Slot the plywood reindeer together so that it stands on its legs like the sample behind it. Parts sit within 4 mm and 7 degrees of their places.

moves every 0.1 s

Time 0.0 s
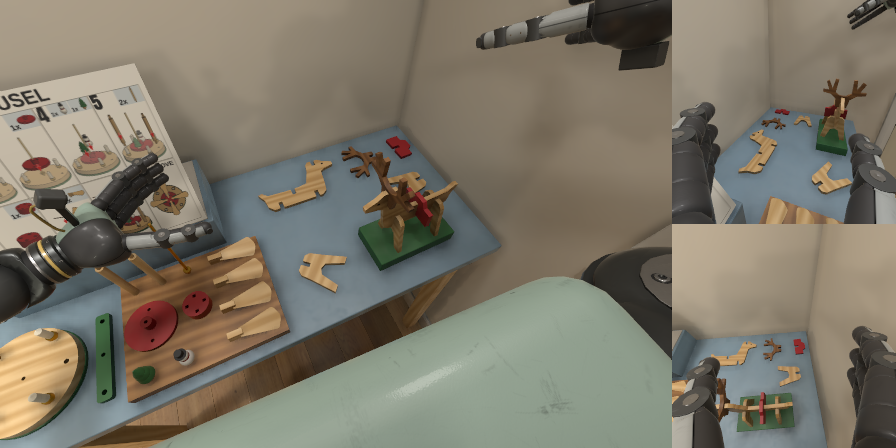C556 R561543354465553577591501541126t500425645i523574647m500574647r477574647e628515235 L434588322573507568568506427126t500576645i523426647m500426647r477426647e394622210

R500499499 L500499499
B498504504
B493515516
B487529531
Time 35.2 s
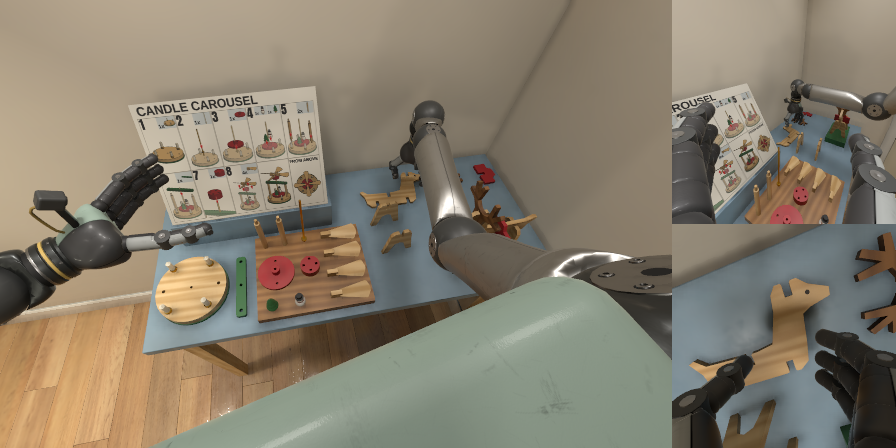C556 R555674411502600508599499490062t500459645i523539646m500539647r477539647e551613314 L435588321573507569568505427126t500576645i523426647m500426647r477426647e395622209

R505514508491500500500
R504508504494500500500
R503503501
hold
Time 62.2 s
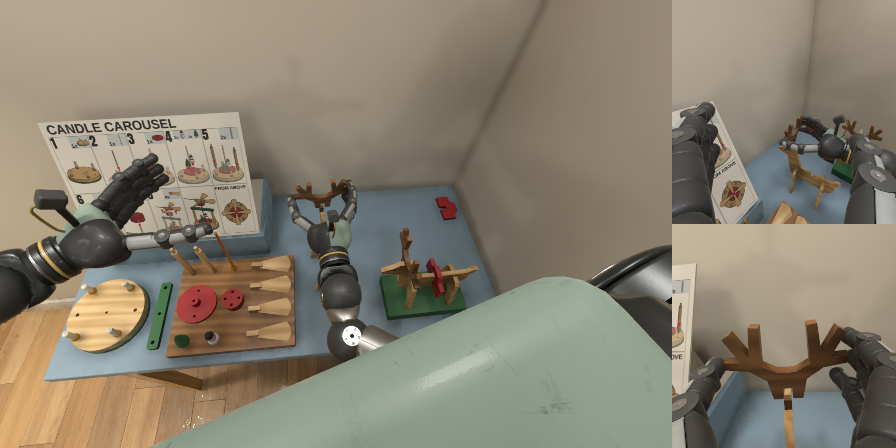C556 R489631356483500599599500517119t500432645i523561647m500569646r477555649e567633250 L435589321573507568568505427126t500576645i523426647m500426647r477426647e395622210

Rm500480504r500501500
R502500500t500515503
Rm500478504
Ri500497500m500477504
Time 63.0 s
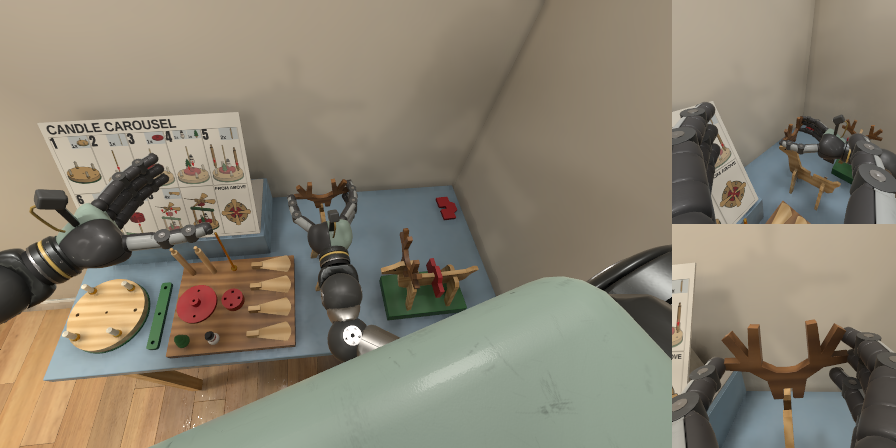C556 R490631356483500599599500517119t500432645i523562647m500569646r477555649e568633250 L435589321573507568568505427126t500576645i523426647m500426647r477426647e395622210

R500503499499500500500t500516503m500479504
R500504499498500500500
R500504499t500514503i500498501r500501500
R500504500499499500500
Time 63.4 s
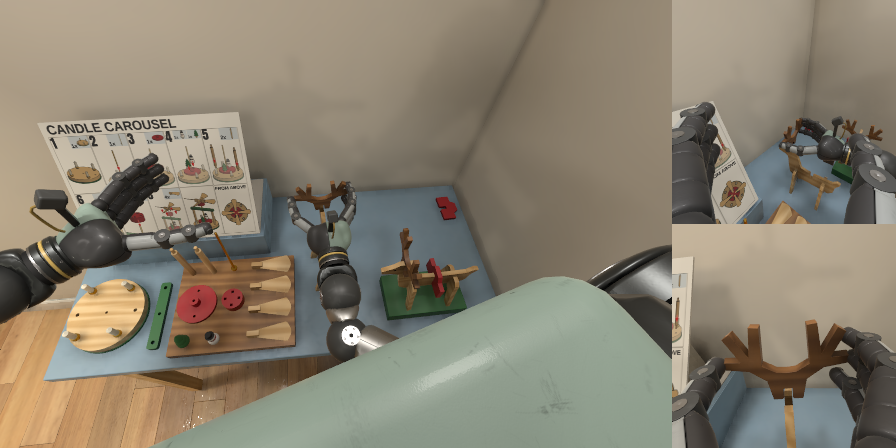C556 R489633356483502599599500517120t500432645i523562647m500569646r477555649e567633250 L435589321573507568568505427126t500576645i523426647m500426647r477426647e395622210

R501504500499499500500
R501503500i500498500m500478504
R501503499t500516503i500497500m500477504r500499500
R501503499t500517503
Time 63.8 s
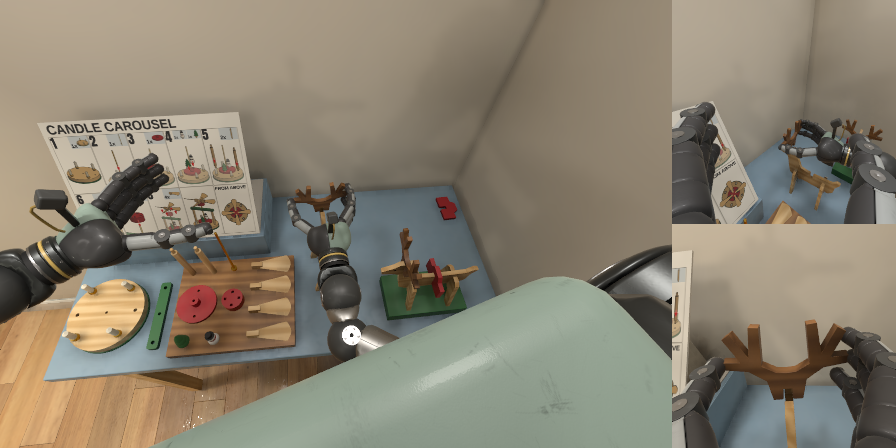C556 R489635356482502598598500518120t500432645i523562647m500569646r477556649e567633250 L435589321573507568568505427126t500576645i523426647m500426647r477426647e395622210

R501503499
R501503499
R501504499
R501505499t500515503i500498501m500478504r500501500
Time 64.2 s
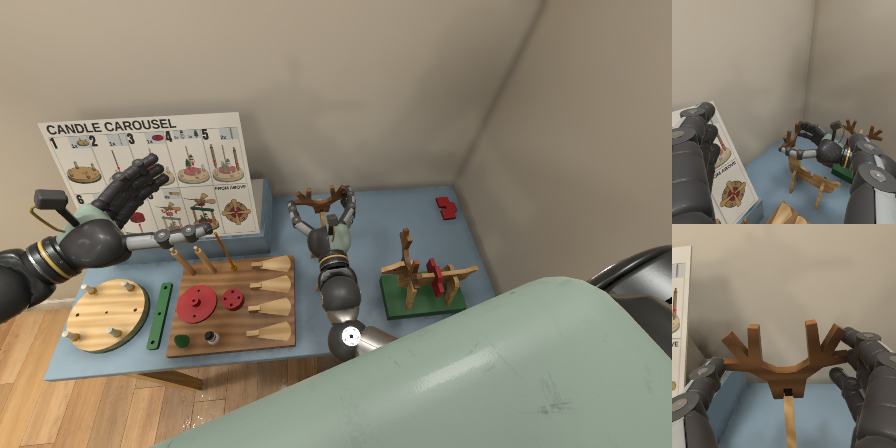C556 R489636356482503598598500518119t500432645i523562647m500569646r477555649e567633249 L435589321573507568568505427126t500576645i523426647m500426647r477426647e395622210

R501504500
R501503500i500499500m500479503
R501502499i500498500m500478504
R501502499t500516503m500477504r500499500
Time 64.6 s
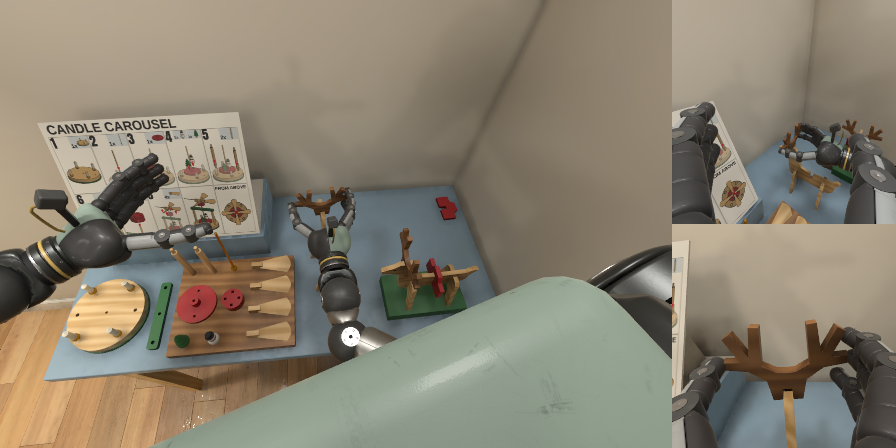C556 R489638356482502598598500518119t500432645i523562647m500569646r477556649e567633249 L435589321573507568568505427126t500576645i523426647m500426647r477426647e395622210

R501502499
R501501500
R501501500m500479504
R501502499t500515503m500481504r500501500
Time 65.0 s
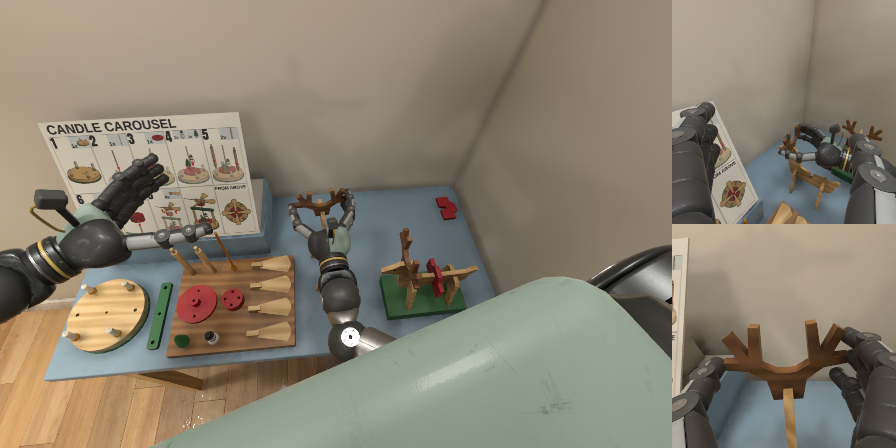C556 R489639356482502598598500518119t500432645i523562647m500569646r477555649e567633249 L435589321573507568568505427126t500576645i523426647m500426647r477426647e395622210

R501504499i500499500
R501505499t500514502m500479503e500501503
R501505500m500479504e500501504
R501504500m500478504e499500502
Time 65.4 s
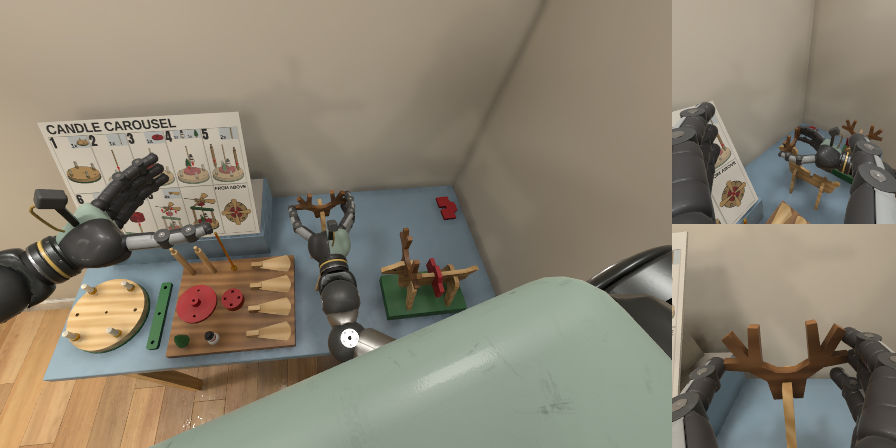C556 R489641356482502598598500518120t500432644i523562647m500569646r477556649e567633250 L435588321573507568568505427126t500576645i523426647m500426647r477426647e395622210

R501503499e499500500
R501503499m500480504e499500500
R501502499e499500501
R501501499
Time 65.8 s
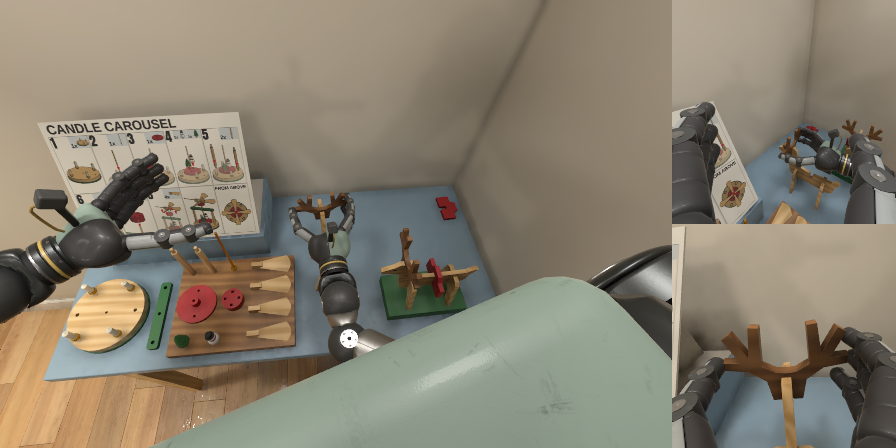C556 R489643356482502598598500518120t500432644i523562647m500569646r477556649e567633250 L435588321573507568568505427126t500576645i523426647m500426647r477426647e395622210

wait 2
Rt500510502i500499500m500486503
Rt500503501i500499500m500496501
R502500500t500499500i500501500m500501500
Rr500501500
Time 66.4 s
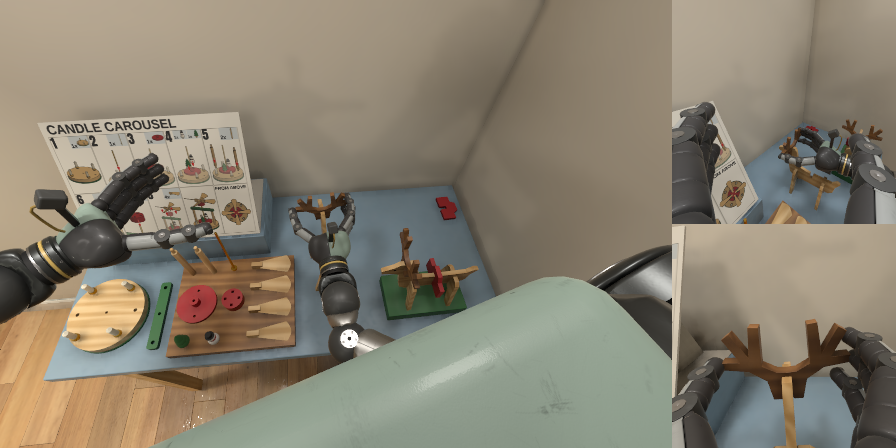C556 R489643356482502598598500518122t500431644i523562646m500570645r477556649e567633250 L435589321573507568568505427126t500576645i523426647m500426647r477426647e395622210

R501500499t500499500i500502500r500502500
Rt500499500m500500501
Rt500497500i500504500m500503500r500504500
Rt500494500i500508500m500505500r500511499
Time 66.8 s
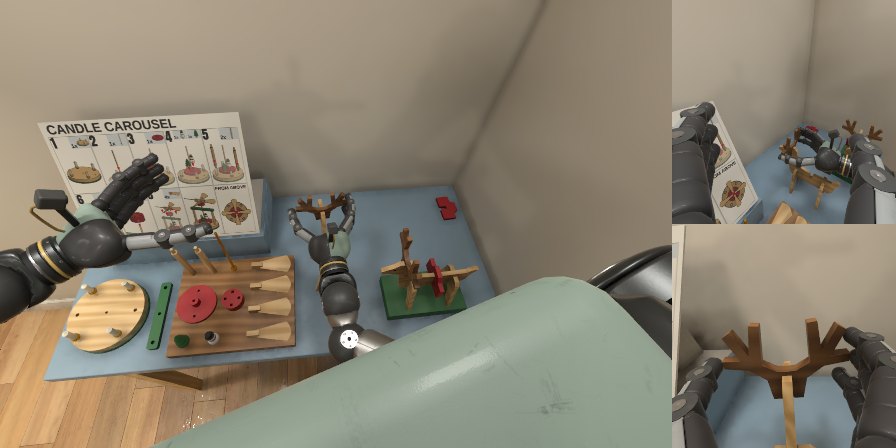C556 R489643356482503598598500518126t500428644i523566646m500573645r477559649e567633250 L435588321573507568568505427126t500576645i523426647m500426647r477426647e395622210

Rt500494501i500509500m500503501r500514499
Rt500497501m500500501r500512498
Rr500507499
Rr500503499
R501499499
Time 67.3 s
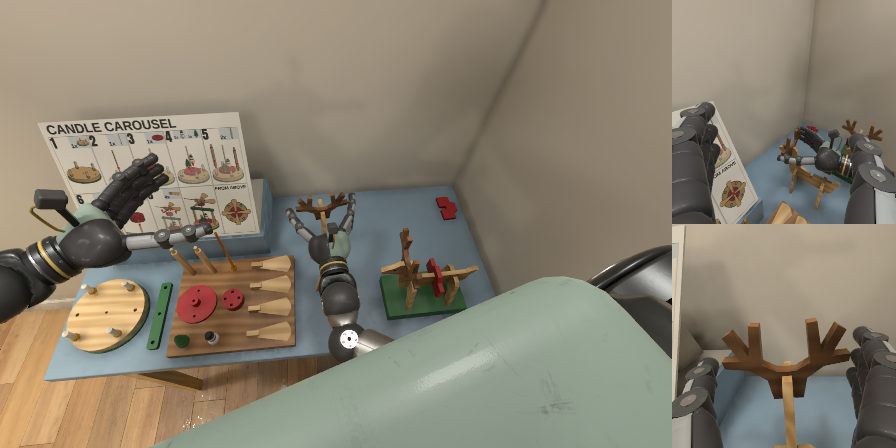C556 R489643356482502598598500518126t500424645i523574646m500574646r477573647e567633250 L435588321573507568568505427126t500576645i523426647m500426647r477426647e395622210

R502498495
R503496490r500501500
R504491485499501499500
R504482482497502498500t500503500i500497500m500497500r500498500
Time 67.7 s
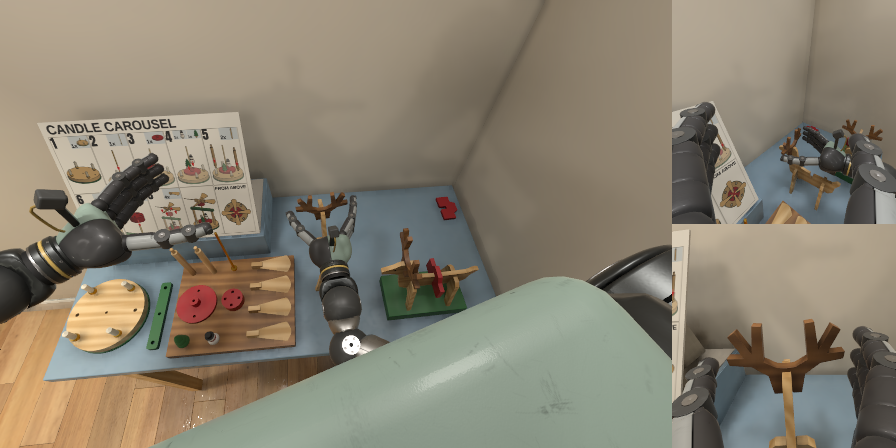C556 R490641352482503598598499518126t500424645i523574646m500574646r477574647e568633247 L435588321573507568568505427126t500576645i523426647m500426647r477426647e395622210

R504469482495502496500t500506500i500494500m500494500r500494500
R505459485494502494500t500509500i500491500m500491500r500491500
R508455494493502492500t500510500i500490500m500490500r500490500e486502495
R513456506492501491500t500510500i500490500m500490500r500490500e482504505
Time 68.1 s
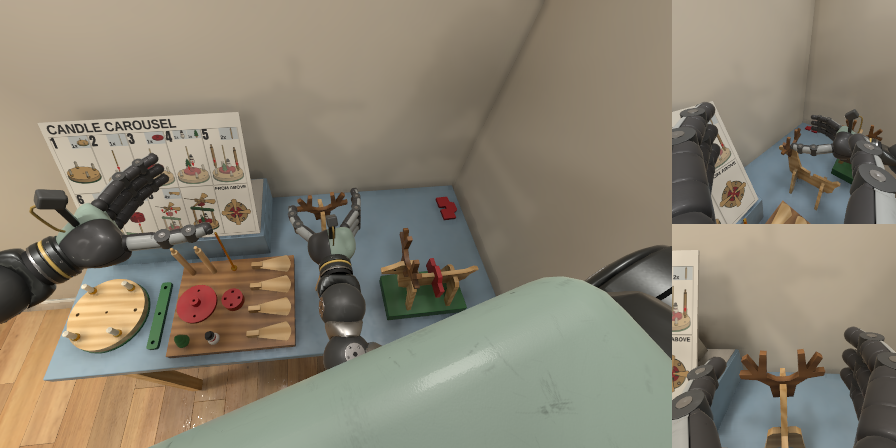C556 R492626347486514598599492515114t500433645i523564647m500565647r477565647e565632243 L435588321573507568568505427126t500576645i523426647m500426647r477426647e395622210

R521463520492498489500t500508500i500495500m500490500r500490500
R528471530493495487500t500507500i500495500m500495500r500497500
R534477537493493486500t500505500i500496500m500496500r500497500
R539482541493493485500t500499501
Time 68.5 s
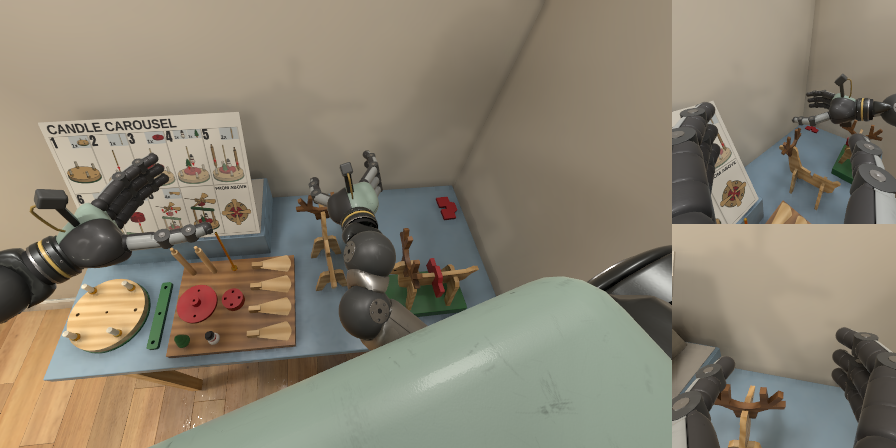C556 R503613359484528595594476523097t500441645i523557647m500556647r477557647e564634253 L435589321573507568568505427126t500576645i523426647m500426647r477426647e395622210

R541490538493493483500t500510502i500491501m500491501r500491501e534492548
R542497532492493482500t500499499i500499500m500499500r500499499e547484544
R541502524492495482500t500502499r500501500e548481529
R538507517493496482500t500509499i500496500m500497500r500497500e536485508
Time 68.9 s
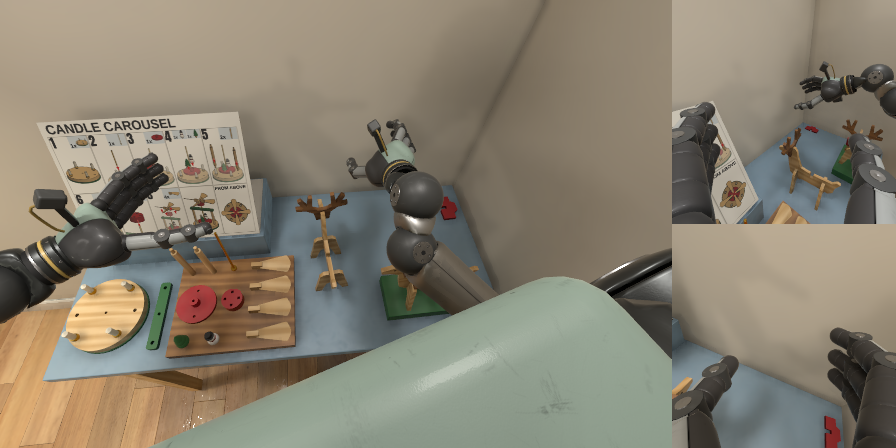C556 R520611373485543589583456535092t500443646i523553647m500553647r477554647e581628270 L435588321573507568568505427126t500576645i523426647m500426647r477426647e395622209

R538510514493497481500t500500499i500502500m500502500r500501500e502501484
R545514514491496477500e470514475
R548518514490496474500e462515484
R551522516490495473500e477508500
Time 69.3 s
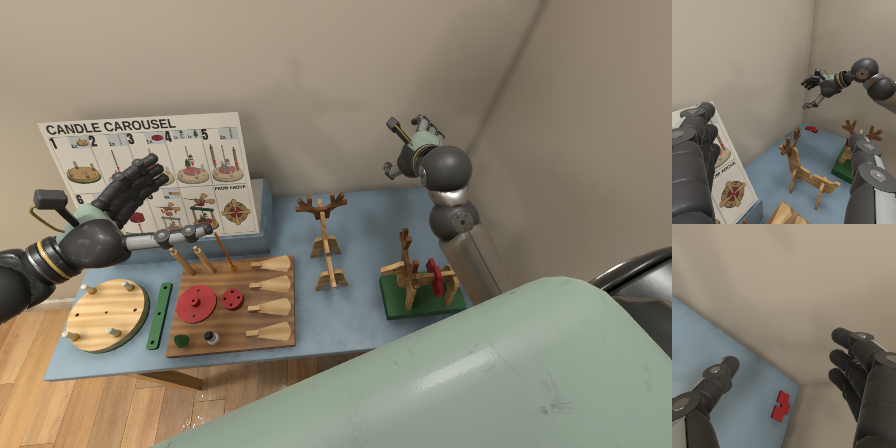C556 R539618380497557582562436546091t500445645i523555647m500554647r477554647e575631264 L435588321573507568568505427126t500576645i523426647m500426647r477426647e395622210

R548523516489494475500e495501510
R549526515488494476500e504498512
R546531512487493479500
R538538510484491482500
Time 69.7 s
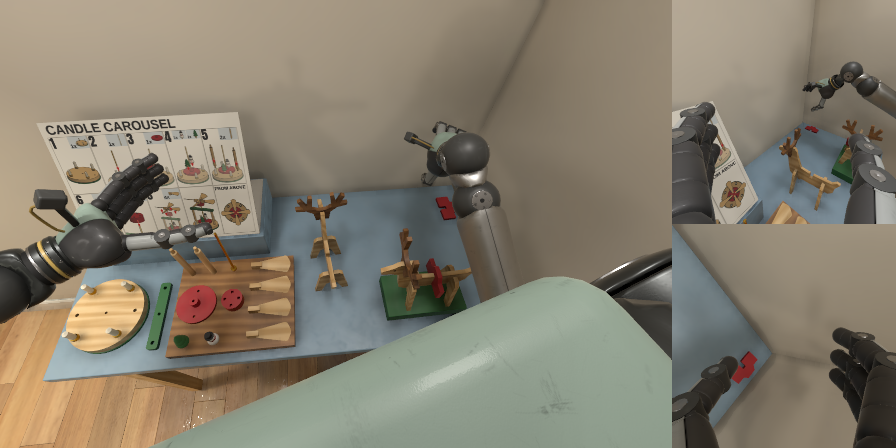C556 R560630386512569571532430563093t500444645i523555647m500554647r477554647e572631267 L435588321573507568568505427126t500576645i523426647m500426647r477426647e394622209

R532542509482490485500
R530547509479490488500
R528548509478490491500
R525547508477489494500
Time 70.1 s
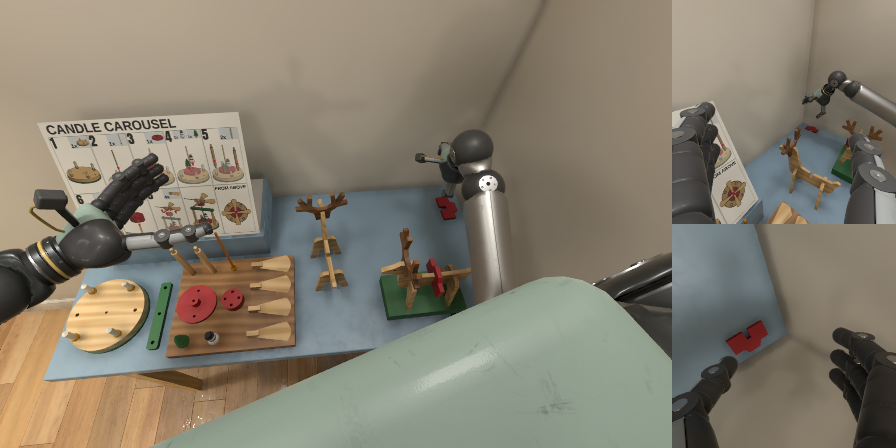C556 R574651390517585550509449585093t500444645i523555647m500554647r477554647e567631276 L435588321573507568568505427126t500576645i523426647m500426647r477426647e395622209

R521544507478490497500
R516538506481492500500
R513533505483493503500
R510529504484493506500
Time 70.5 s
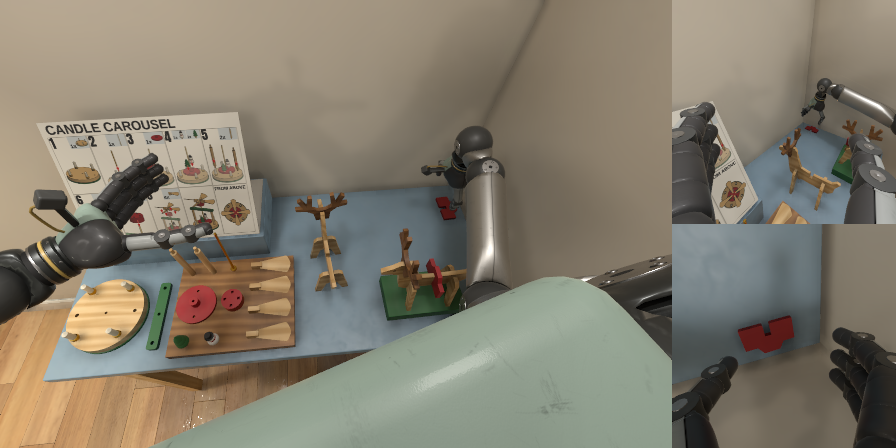C556 R580667393514595527497473596093t500444645i523555647m500554647r477554647e563627291 L435588321573507568568505427126t500576645i523426647m500426647r477426647e395622209

R508525504486494507500
R506522504488495507500
R505518502490496505500
R504512501493498504500
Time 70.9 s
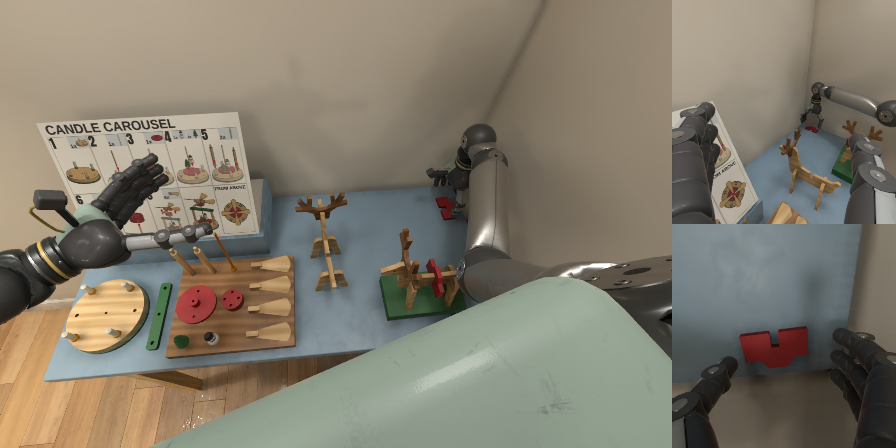C556 R584680394502600505489495599093t500444645i523555647m500554647r477554647e564620303 L435588321573507568568505427126t500576645i523426647m500426647r477426647e395622209

R503506500496499502500
R501502499498499501500
hold
hold
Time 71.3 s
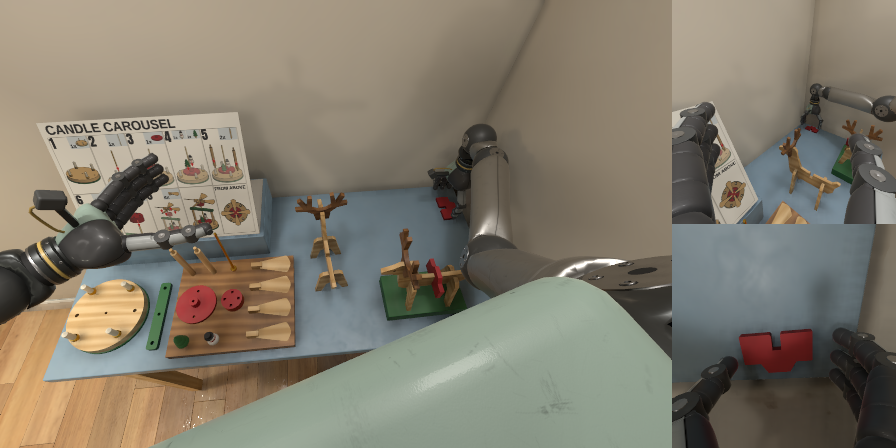C556 R584682394499600501488499599093t500444645i523555647m500554647r477554647e565618306 L435588321573507568568505427126t500576645i523426647m500426647r477426647e395622209

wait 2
R499499499
R499498498
R499498498
hold
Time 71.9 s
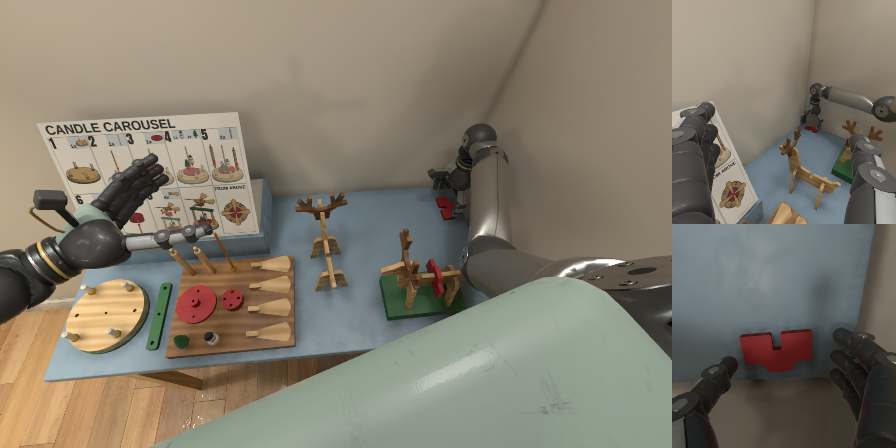C556 R584681394499600501488499599093t500444645i523555647m500554647r477554647e565618306 L435588321573507568568505427126t500576645i523426647m500426647r477426647e395622209

hold
R503502497
R507506495
R508511495
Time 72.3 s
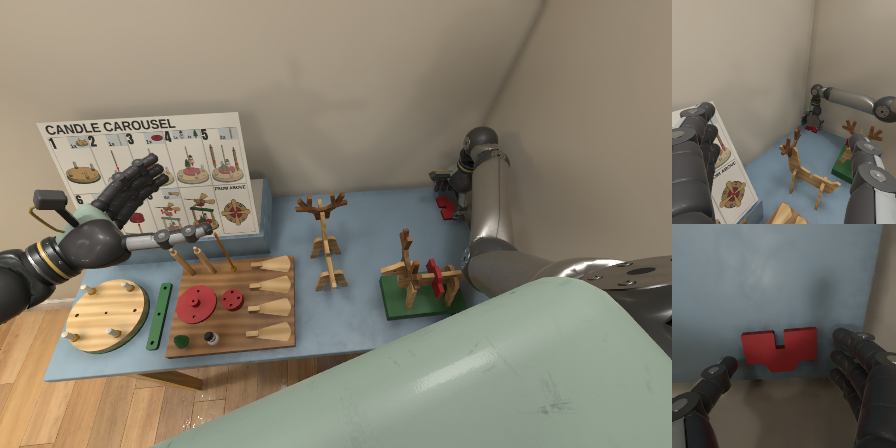C556 R586684393499600501488499599093t500444645i523555647m500554647r477554647e565618306 L435588321573507568568505427126t500576645i523426647m500426647r477426647e395622209

R507514495500501500500
R504515497
R501513498t500502500i500499500m500499500r500499500
R500508499t500506500i500496500m500496500r500496500
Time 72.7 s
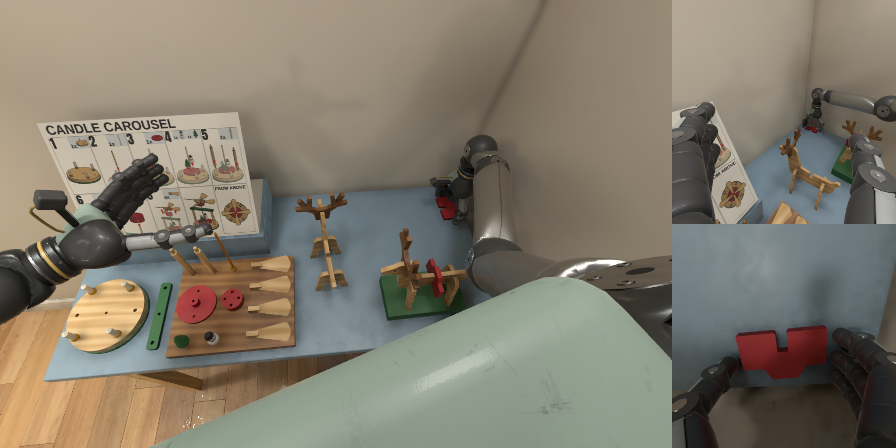C556 R587688393499600502489498599093t500444645i523555647m500554647r477554647e567618306 L435588321573507568568505427126t500576645i523426647m500426647r477426647e395622209

R499509498t500509500i500493500m500493500r500493500
Rt500512501i500489500m500489500r500489500
Rt500513501i500488500m500488500r500488500
Ri500488500m500489500r500489500
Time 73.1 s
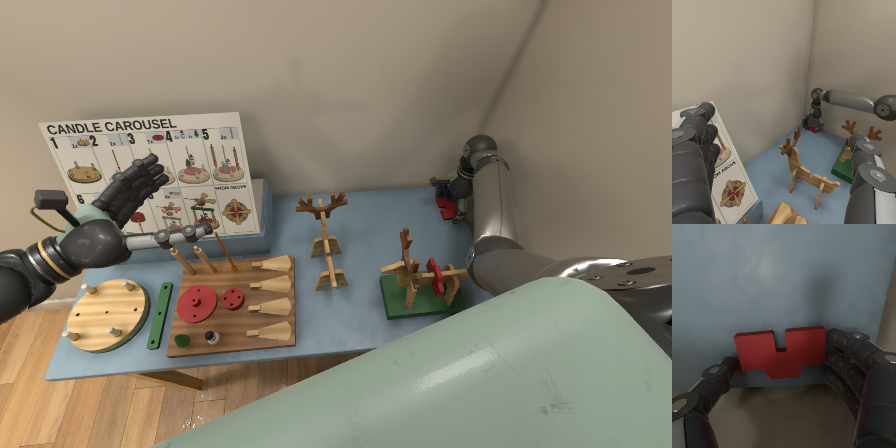C556 R588689394500600502489498599084t500446645i523548646m500547646r477547646e568617307 L435589321573507568568505427126t500576645i523426647m500426647r477426647e395622210

Rt500512500i500495500m500495500r500495500
R500510497t500504500i500495500m500499500r500495500
Rt500506500i500497500m500497500r500497500
Rt500518500i500490500m500490500r500491500
Rt500531497i500484499m500484499r500484499
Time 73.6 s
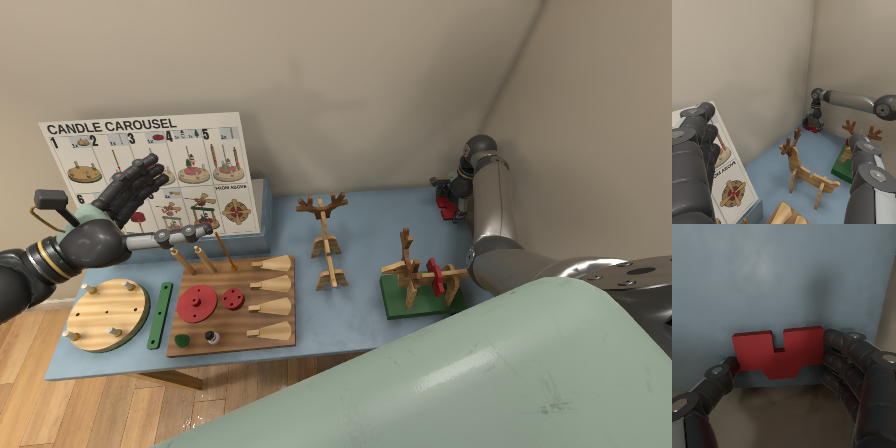C556 R588689394500600502489498599081t500447644i523545646m500545646r477544646e568617307 L435588321573507568568505427126t500576645i523426647m500426647r477426647e395622210

Rt500535496i500482499m500482499r500482499
Rt500537494i500479498m500479498r500483498
Rt500537494i500477498m500477498r500489499
Rt500536494r500494499
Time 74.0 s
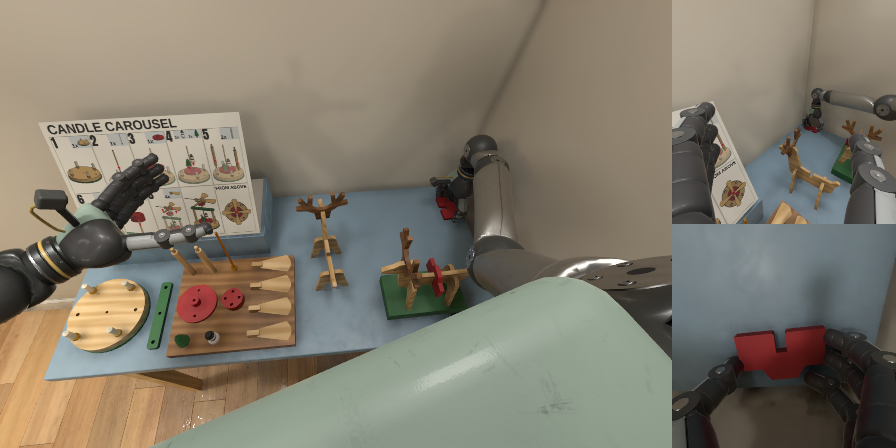C556 R588689394499600502489498599078t500451644i523546646m500546646r477525645e568617307 L435588321573507568568505427126t500576645i523426647m500426647r477426647e395622210

Rt500534495i500478498m500477498r500498500
Rt500532495m500478498r500501500
R499509497t500530496i500480498m500479498r500502500
R498505497t500529497m500480499
R496500497r500502501
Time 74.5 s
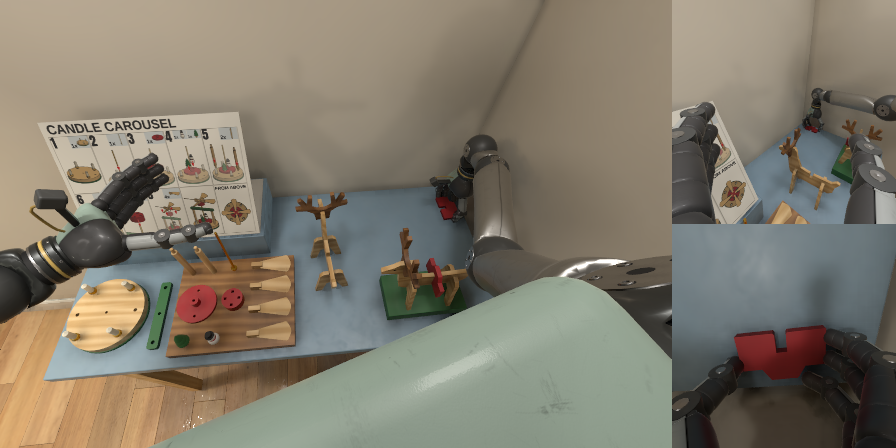C556 R587688393499600502489498599078t500451644i523546646m500546646r477525645e567617306 L435588321573507568568505427126t500576645i523426647m500426647r477426647e395622210

R492492497500499499500t500528497
R490482497502498497500
R491475498505496494500
R492475498508494490500
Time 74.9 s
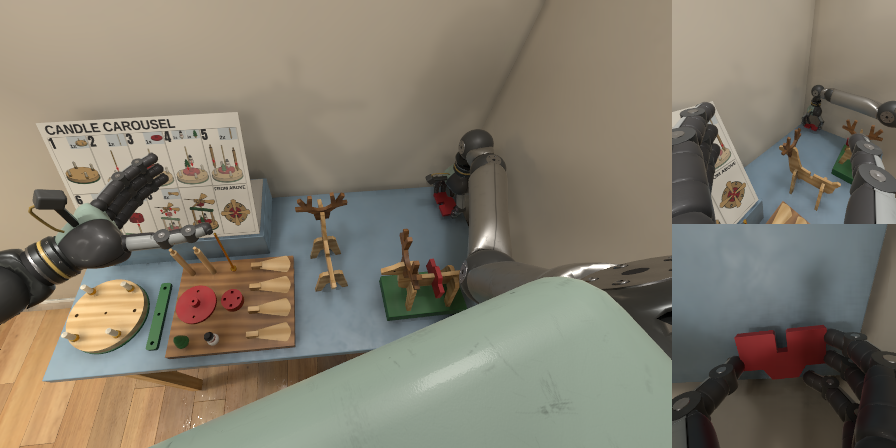C556 R584681392506600507484494599078t500451644i523546646m500547647r477526645e565621301 L435588321573507568568505427126t500576645i523426647m500426647r477426647e395622209

R494478499512491486500
R495481501515489483500
R492478500518488485500
R486473499519487490500
